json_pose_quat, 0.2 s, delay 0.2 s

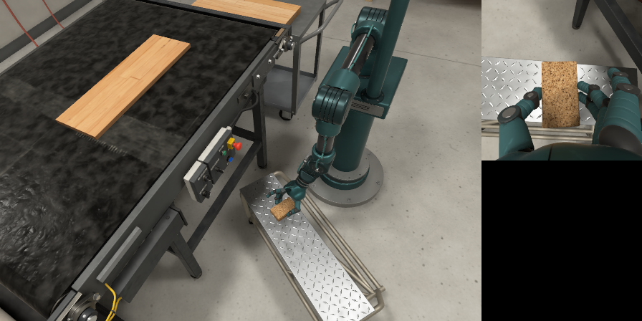R 131 576 412, 31 48 -82, 88 -47 5, 55, tips 0 -41 144, 35 79 144, 12 33 146, -12 33 146, -35 79 144. Camera -155 1236 1715, 36 -49 -79, -87 -48 -10
{"arm": {"position": [0.131, 0.576, 0.412], "rotation": [0.133, -0.814, -0.496, -0.270], "gripper": 0.055, "thumb": [0.000, -0.041, 0.144], "index": [0.035, 0.079, 0.144], "middle": [0.012, 0.033, 0.146], "ring": [-0.012, 0.033, 0.146], "little": [-0.035, 0.079, 0.144]}}

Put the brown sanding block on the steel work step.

{"arm": {"position": [0.130, 0.575, 0.329], "rotation": [0.135, -0.814, -0.496, -0.270], "gripper": 0.041, "thumb": [0.000, -0.010, 0.136], "middle": [0.012, 0.007, 0.139], "ring": [-0.012, 0.007, 0.139]}}
